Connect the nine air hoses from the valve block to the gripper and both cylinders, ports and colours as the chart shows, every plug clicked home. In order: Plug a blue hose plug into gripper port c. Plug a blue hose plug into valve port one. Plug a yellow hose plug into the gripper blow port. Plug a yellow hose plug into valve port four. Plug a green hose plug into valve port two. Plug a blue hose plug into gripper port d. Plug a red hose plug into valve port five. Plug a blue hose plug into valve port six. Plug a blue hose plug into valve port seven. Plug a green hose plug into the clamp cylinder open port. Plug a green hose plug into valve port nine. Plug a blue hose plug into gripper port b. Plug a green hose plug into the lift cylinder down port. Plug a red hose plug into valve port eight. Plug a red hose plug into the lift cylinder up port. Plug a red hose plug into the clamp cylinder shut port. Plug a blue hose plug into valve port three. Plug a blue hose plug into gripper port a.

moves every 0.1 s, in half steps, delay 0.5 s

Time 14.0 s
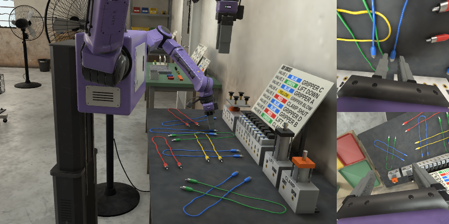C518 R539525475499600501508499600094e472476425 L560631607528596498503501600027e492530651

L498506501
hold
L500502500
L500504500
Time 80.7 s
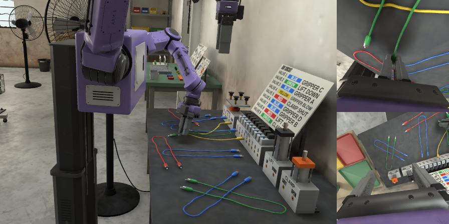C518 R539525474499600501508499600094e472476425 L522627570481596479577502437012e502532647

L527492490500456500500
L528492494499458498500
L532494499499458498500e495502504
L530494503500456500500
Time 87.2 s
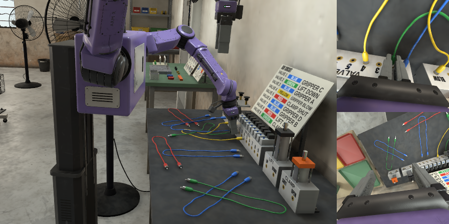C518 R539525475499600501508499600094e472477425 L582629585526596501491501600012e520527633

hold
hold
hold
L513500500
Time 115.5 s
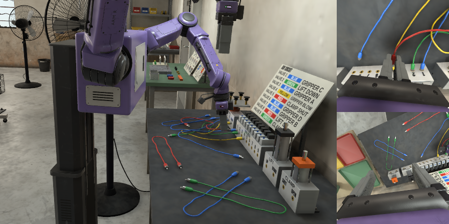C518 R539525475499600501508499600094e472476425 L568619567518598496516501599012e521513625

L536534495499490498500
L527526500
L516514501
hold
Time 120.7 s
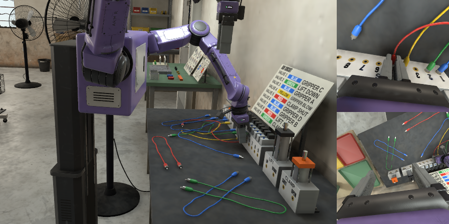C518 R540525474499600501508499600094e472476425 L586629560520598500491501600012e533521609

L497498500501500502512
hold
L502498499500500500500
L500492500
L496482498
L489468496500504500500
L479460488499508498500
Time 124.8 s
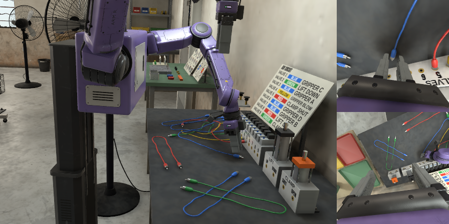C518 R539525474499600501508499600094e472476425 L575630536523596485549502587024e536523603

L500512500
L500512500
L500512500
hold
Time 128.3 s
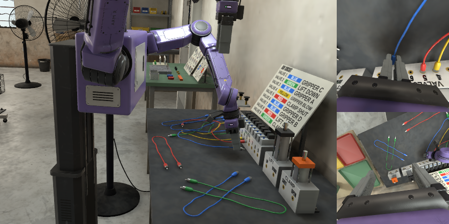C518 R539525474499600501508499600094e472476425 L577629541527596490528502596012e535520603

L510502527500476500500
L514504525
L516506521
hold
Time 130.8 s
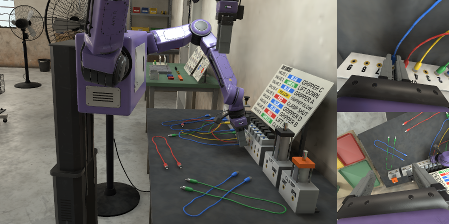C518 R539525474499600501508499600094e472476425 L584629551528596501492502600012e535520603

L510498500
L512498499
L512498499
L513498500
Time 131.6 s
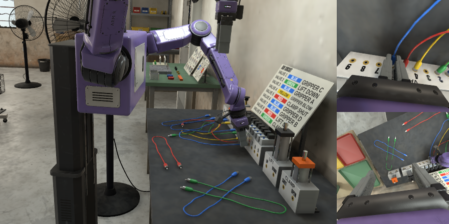C518 R539525475499600501508499600094e472476425 L585629551527596501492501600012e535520603

L518498501
hold
hold
hold
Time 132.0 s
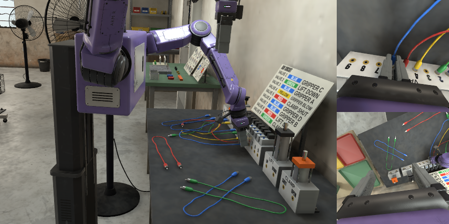C518 R539525475499600501508499600094e472476425 L585629551527596501492501600012e535521602

L510498500
L507498500
L504498499
L502498499
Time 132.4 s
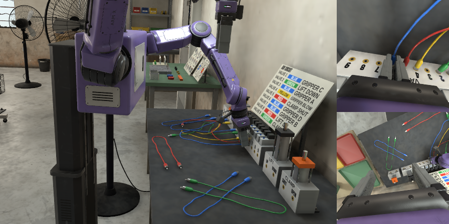C518 R539525475499600501508499600094e472476425 L586629552527596501492501600012e535522603

L499498498
L496498498
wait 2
L496498498
hold
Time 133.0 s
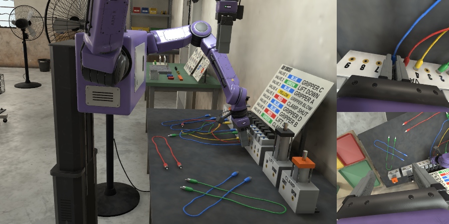C518 R539525475499600501508499600094e472476425 L586629552528596501492501600012e535521603

hold
R497500500500500500460 L497498500500500500515
R497500500500500500460 L499498498500500500512
R497500500500500500460
R500502500500500500469 L500498500
R504512502500496500500e510512487 L497490500
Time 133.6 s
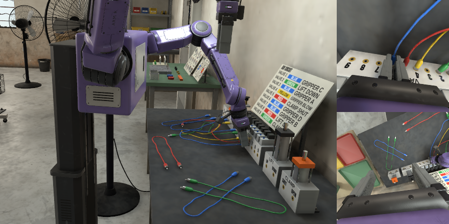C518 R539525475499600501508499600094e472476425 L586629552529596501492501600012e535521603

R506528505500492497500e522524473 L493478500
R510550507501486494500e538540457 L481462504
R512568509501482492500e549552449 L470452510500498503500
R514582509501480492500e555558449 L458446517498496504500
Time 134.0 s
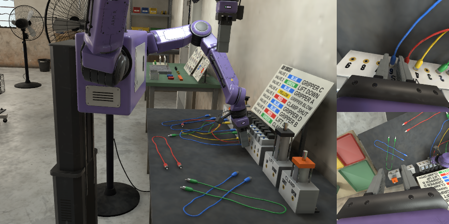C518 R539525474499600501508499600043e472476425 L586629551529596501492501600024e535521603

R517590512501478492500 L448448521499494506500
R520592513503476490500 L443452527499494506500
R518594514503476490500 L441454531499492506500
R517594512503476490500e534540479 L442458539500488507500e459468548
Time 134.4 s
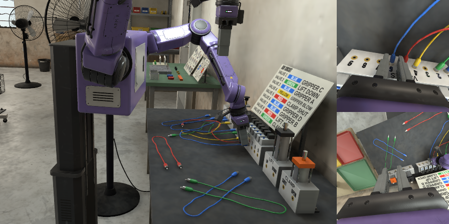C518 R540528475500600501505499600023e475479422 L585627552529596501492501600024e534518604

R517596512503476490500 L445462546499486508500
R519596516503474490500 L446470555499482508500
R522594519502472489500 L450474560497478510500
R525592524503472490500 L450476567497476510500
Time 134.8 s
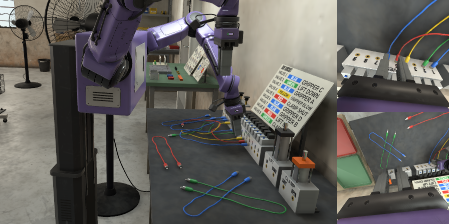C518 R543544477505600502491498600023e483488415 L577617555527596501489502599024e529511610

R528590527503472490500 L451476569497474512500
R529590528504470492500 L451476569497474512500e437500562
R530590530504468492500 L452476566498474511500
R532590529506468491500 L450476567498474511500
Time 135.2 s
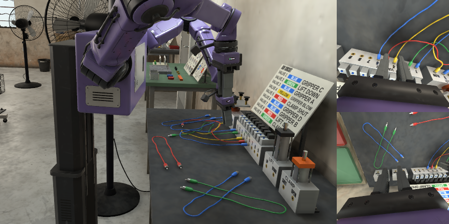C518 R546561479510599504477498597023e489494412 L568610562523597502482503598024e522506619

R532588529506470491500 L449476565498474511500
R529584528506472491500e546548511 L451478564497476510500e425518556
R525578526504472492500 L454480559497478510500
R521564522502478493500 L463484550499482508500
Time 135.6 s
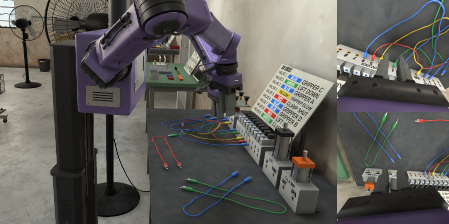C518 R551576484514599508461498592023e497500413 L560606574517598502468503595024e512504630

R516548515502482493500 L473490538500486507500
R510528507 L484494522
Le490508507
R503504500 L497498502501498502500
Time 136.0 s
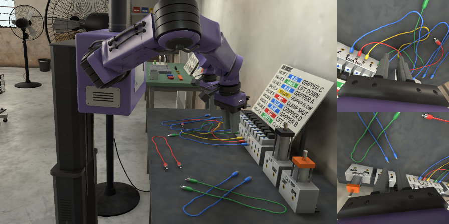C518 R556592489516598513444498583023e505507415 L551602585511599502454503589024e499505640

hold
hold
hold
hold
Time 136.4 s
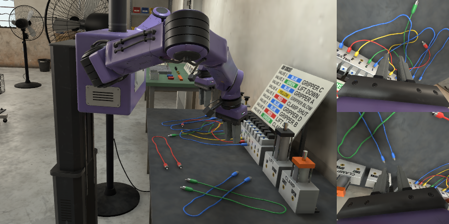C518 R559601492518597517435499576023e510513417 L546599592508600502446502584024e490508646

R501510502500498500500
R506524505500496500500
R512548513500494500500
R519564518502492499500e530540520
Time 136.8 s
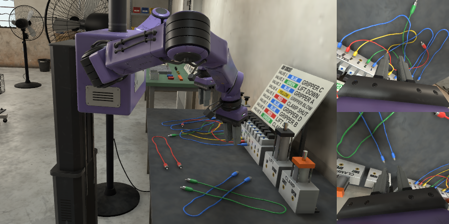C518 R560602492518597517435499576023e510513417 L546599592507600503445502584024e490509646

R521578522502490499500
R523584520502488499500
R520584520502488499500
R518580517502490499500e528554527
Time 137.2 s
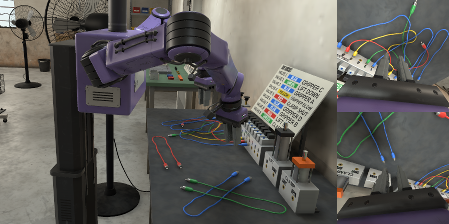C518 R560603492518597517434499575023e511514418 L546599592507600503445502584024e490509646

R511566512
R508550507
R504528502
hold
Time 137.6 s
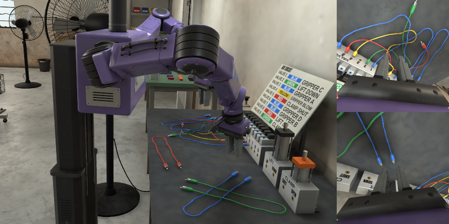C518 R563615496517597519430499571023e517521422 L546599592507600503445502584024e490509646

hold
hold
R500500500
R500504500500498500500
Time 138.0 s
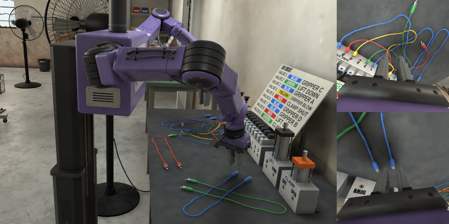C518 R566627498516597520427498568023e521529426 L546599592507600503445502584024e490509646

R499510498
R497512500
R497514500500498497500
R497514500
R497514500
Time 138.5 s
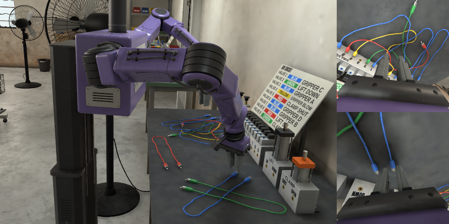C518 R566629498517597520427498568023e521530427 L546599592507600503445502584024e490509646

R499514498500500500500
R500514500
R500514500
R498514501
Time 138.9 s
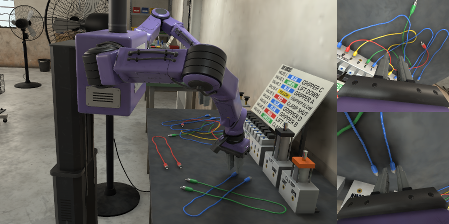C518 R566631498517596520426499567023e522530427 L546599592507600503445502584024e490509646

R498512501e500512497
hold
R500506500
R500506500
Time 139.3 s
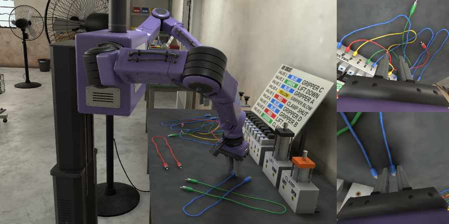C518 R566634498517596520426499567023e522532427 L546599592507600503445502584024e490509646

hold
L500500500
R500500500
hold
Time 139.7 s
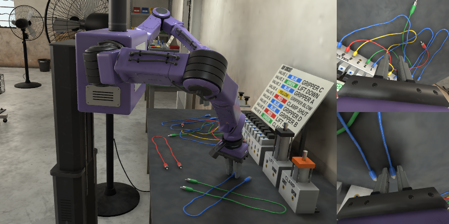C518 R565635498517596520426499567023e522533427 L546599592507600503445502584024e490508646

hold
R500500500500500500477
hold
hold
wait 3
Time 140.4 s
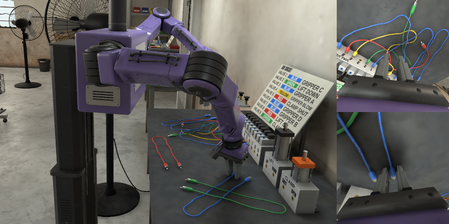C518 R565636498517596520426499567023e522534428 L546599592507600503445502584024e490508646

hold
hold
hold
hold
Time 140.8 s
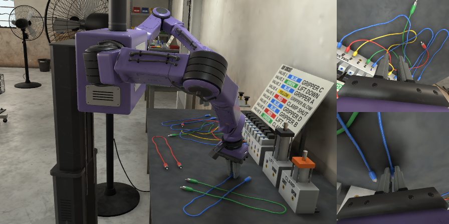C518 R565636498517596520426499567012e522534428 L546599592507600503445502584024e490508646

R500490500
R501482502
R504474512500504500500
R506474525500506500500
R511476542500508500500
R517480552500510500500
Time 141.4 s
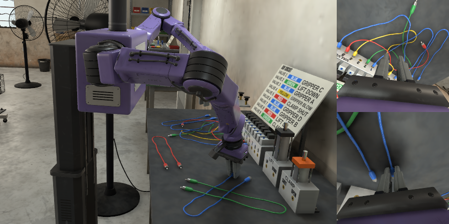C518 R565636498517596520426499567012e522534428 L546599592507600503445502584024e490508646

R519484558500512500500e519500548
R520488560500512500500
R520488560500514500500
R520488560502516499500
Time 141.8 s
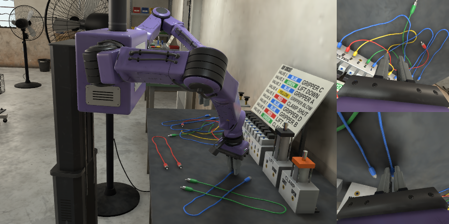C518 R566633500518596520427499568012e523532428 L546599592507600503445501584024e490508646

R519490558502522499500
R517494557502526499500
R517498552500532500500e511504562
R515500551500536500500
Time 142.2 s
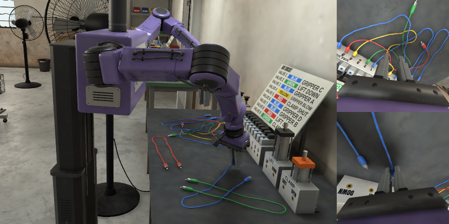C518 R569630509519596519432499573012e526531436 L546599592507600503445502584024e490509646

R514500549500538500500
R514500549500538500500
R513500548500538500500
R513500548500540500500e499510563
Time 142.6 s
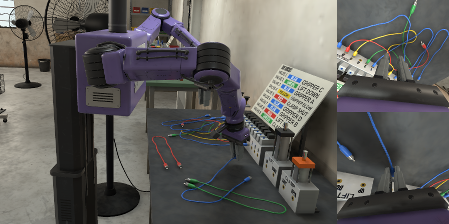C518 R572628519521596517441499581012e529530447 L546599592507600503445501584024e490509646

R513500548500538497500
R516502548500536497500
R519502546500528497500
R521504542500522500500
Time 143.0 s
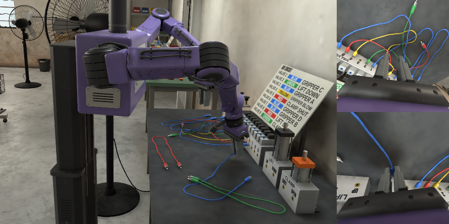C518 R575628528524596512460499592012e530531458 L546599592507600503445501584024e490509646

R521504534500514500500
R518504527
R511502514
hold
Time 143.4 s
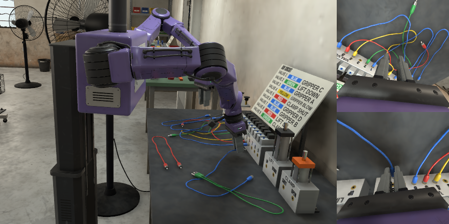C518 R577628536526596506482499598012e530533469 L546599592507600503445501584024e490509646

hold
R500500500
hold
hold
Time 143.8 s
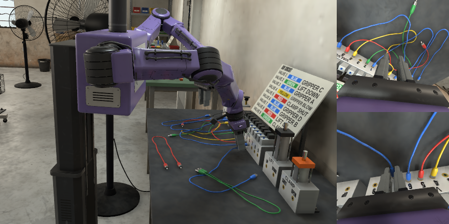C518 R581629542526596503492499600012e528537478 L546599592507600503445502584024e490509646

hold
hold
hold
R504500499
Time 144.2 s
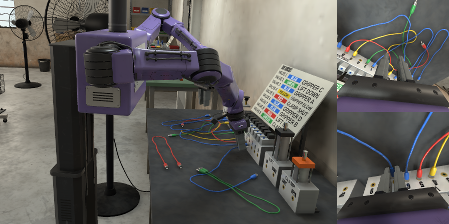C518 R581629543527596503492499600012e528537479 L546599592507600503445502584024e490509646

R507498500
R510498500
R508498501
R507500500
R507500500
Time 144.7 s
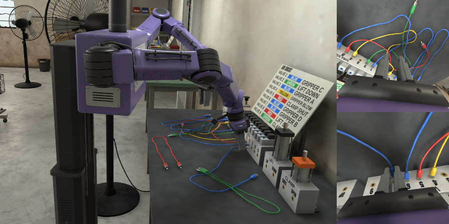C518 R582629543527596503492499600012e528538479 L546599592507600503445502584024e490509646

R507500500
R506500501
R506498501
R506498501
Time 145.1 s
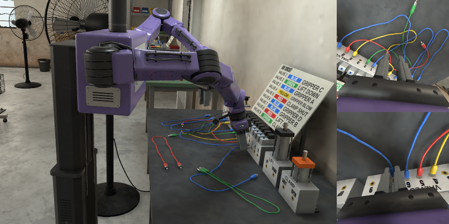C518 R583629543527596503492499600012e528538479 L546599592507600503445502584024e490509646

R506498501
R506498501
R506498501
R506500501
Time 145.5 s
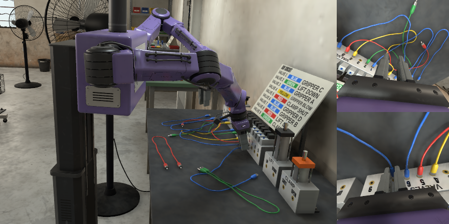C518 R584629543527596503492499600012e528539480 L546599592507600503445502584024e490509646

R507500502
R508500501
R508500501
R508500501
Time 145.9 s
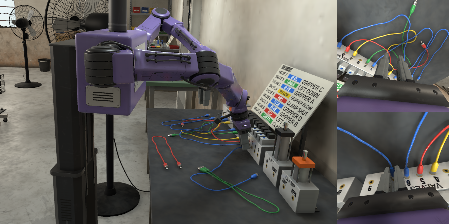C518 R585629543526596503492499600012e528540480 L546599592507600503445502584024e490509646

R510500503
R511500502
R511500502
R514500502
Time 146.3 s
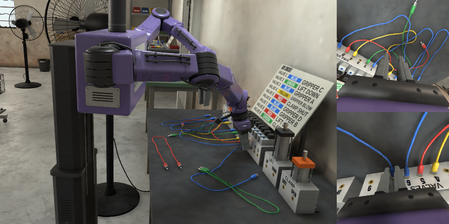C518 R585629543526596503492499600012e527540481 L546599592507600503445502584024e490509646

R514500502
R516500501
R514500502
R514500502
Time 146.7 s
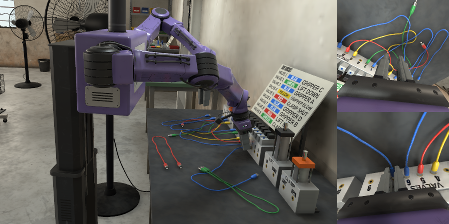C518 R586629543526597503492499600012e527541481 L546599592507600503445502584024e490509646

hold
hold
hold
hold
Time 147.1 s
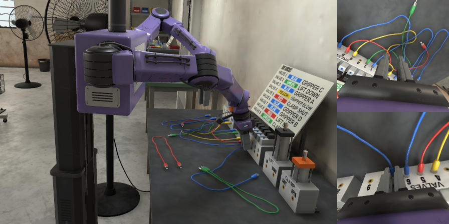C518 R587629544526597503492499600012e527541481 L546599592507600503445502584024e490509646

R507500502
R504500502
R501500502
R498500501e502500489
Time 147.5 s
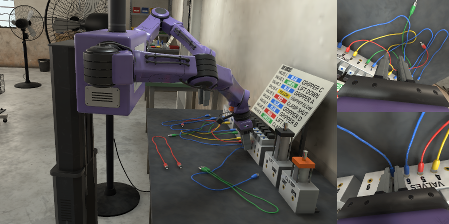C518 R587629544526597503492499600012e527542482 L546599592507600503445502584024e490509646

R496498501
R493498500
hold
hold
hold
